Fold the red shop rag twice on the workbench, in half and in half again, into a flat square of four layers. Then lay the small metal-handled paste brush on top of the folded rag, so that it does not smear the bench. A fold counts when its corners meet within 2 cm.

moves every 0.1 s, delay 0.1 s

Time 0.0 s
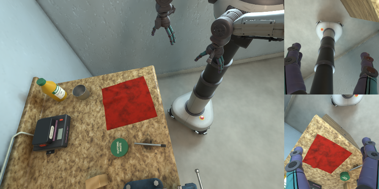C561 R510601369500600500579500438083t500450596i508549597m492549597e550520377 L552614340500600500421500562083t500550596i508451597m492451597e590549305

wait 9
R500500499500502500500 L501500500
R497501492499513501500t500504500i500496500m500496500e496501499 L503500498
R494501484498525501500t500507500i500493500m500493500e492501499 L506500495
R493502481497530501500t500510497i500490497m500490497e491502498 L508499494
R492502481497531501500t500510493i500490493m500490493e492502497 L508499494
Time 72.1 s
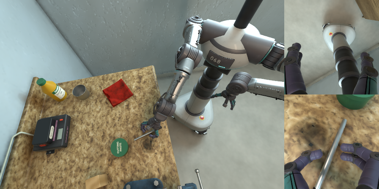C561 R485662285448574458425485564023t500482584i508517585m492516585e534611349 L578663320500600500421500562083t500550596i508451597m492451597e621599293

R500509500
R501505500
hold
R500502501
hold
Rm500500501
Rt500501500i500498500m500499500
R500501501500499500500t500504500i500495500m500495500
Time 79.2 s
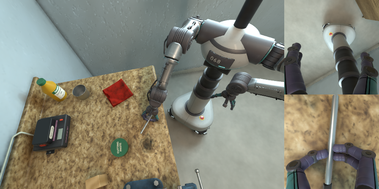C561 R488665303469588465409483538005t500490584i508507584m492506585e525597357 L578663320500600500421500562083t500550596i508451597m492451597e621599293

R501500512
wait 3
Rt500502499i500499500m500498499
Rt500501500i500499500m500499500
Rt500499500i500501500m500501500
hold
Rt500498500i500502500m500502500
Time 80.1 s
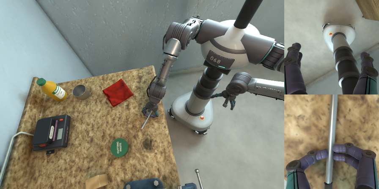C561 R488665307470590467409483537006t500489584i508507584m492507585e524594360 L578663320500600500421500562083t500550596i508451597m492451597e621599293

Rt500498500i500502500
Rt500494500i500505500m500505500
R500499500i500507501m500508500
hold
Rt500499500
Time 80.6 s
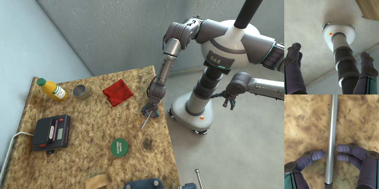C561 R488665307470590467409483537017t500484584i508513584m492513585e524594360 L578663320500600500421500562083t500550596i508451597m492451597e621599293

hold
Ri500501500
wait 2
R499499499501501498500
R499499498503502496500
R499499497505503494500
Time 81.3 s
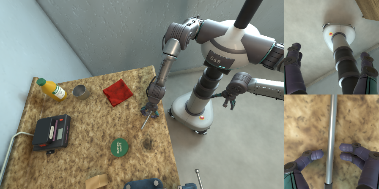C561 R488665307473591470409485538021t500483584i508515585m492516585e523595360 L578663320500600500421500562083t500550596i508451597m492451597e621599293

R499499496505504493500
R499499496505504494500
R498499497505504494500
R498499497505504493500
R499499496505504493500
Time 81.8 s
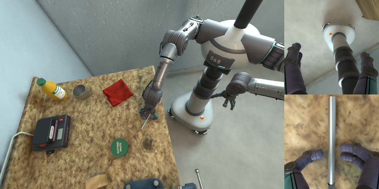C561 R487664305481596480410492543021t500483584i508515585m492516585e521600358 L578663320500600500421500562083t500550596i508451597m492451597e621599293

R499500497504503495500
R500500499
hold
hold
hold
R500503500
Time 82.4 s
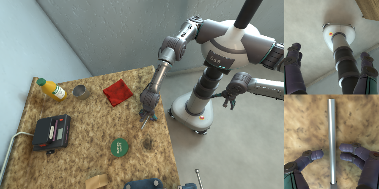C561 R487664304486598485411495546021t500483584i508515585m492516585e520606357 L578663320500600500421500562083t500550596i508451597m492451597e621599293

R500505501
R500504501
hold
hold
R500501500500499500500t500502500i500498500m500498500
R500501500500498500500t500505500i500495500m500495500
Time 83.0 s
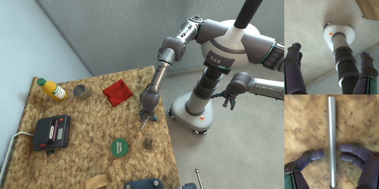C561 R487666304486598485411495546020t500484584i508515585m492516585e520606357 L578663320500600500421500562083t500550596i508451597m492451597e621599293

R500500500501495501500
R500500500501493501500t500504500i500495500m500495500
R501500500501493501500i500495500m500495500
R500500500501494501500t500502500i500495500m500495500
R500500500500496501500t500503500i500495500m500495500
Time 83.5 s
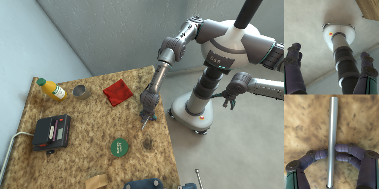C561 R487666304486598485407493536009t500489584i508509585m492509584e519607357 L578663320500600500421500562083t500550596i508451597m492451597e621599293

Rt500498500i500500499m500495500
Ri500501499m500495500
Rt500502498i500497498m500499499
Rt500506497i500495498m500499498
Rt500507497i500494498m500498498
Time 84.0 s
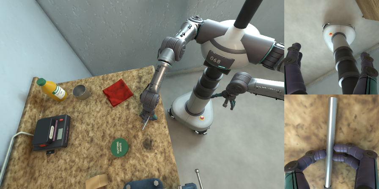C561 R487666304486598484406492534008t500488584i508508584m492505585e519606357 L578663320500600500421500562083t500550596i508451597m492451597e621599293

R500497500i500495498
R500494500
R500492500m500496498
R500490501
R500488501
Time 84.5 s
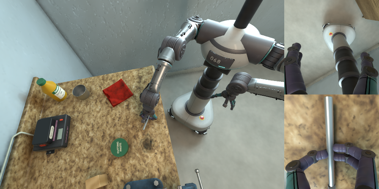C561 R487664304486598484406492534005t500490583i508507585m492506584e519605357 L578663320500600500421500562083t500550596i508451597m492451597e621599293

R501487500
R500484500
R500483500
R500489500
hold
